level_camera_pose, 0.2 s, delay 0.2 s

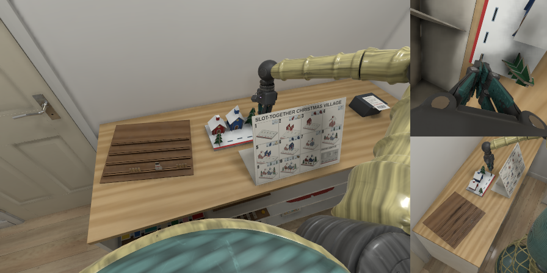R 288 643 681, 8 96 -29, -26 30 92, 2. Base. Head -24 49. Camera 741, 0 75 66, 100 0 0
R572661420508596471474530592002 B500500500 E500500

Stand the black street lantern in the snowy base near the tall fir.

R572663421507595471474530592000
